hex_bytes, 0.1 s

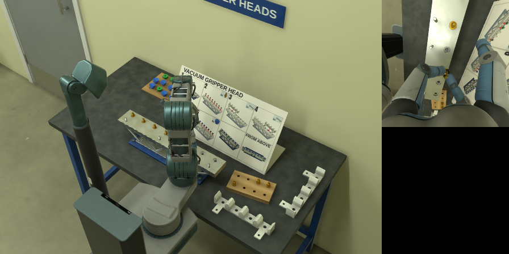R -63 1392 1341, 1 100 -1, 93 0 37, 6, tips 0 -12 157, 97 0 156, 0 13 157, -97 0 156. Base. Camera 1579, -2 71 70, 100 3 0

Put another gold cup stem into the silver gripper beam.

8627A88387EA7FF815FFF800800800800800800800800800800800800800800800
